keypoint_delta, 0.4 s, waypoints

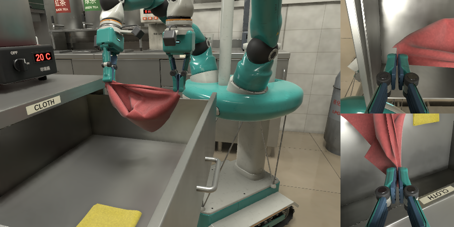R -178 111 656, -3 90 -43, -32 -42 -85, 2. L 20 126 590, -1 100 0, -96 -1 28, 2. Camera 990, -1 32 95, 100 3 0

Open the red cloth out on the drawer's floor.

R556510537522509540516522550 L531509502507500498498500500
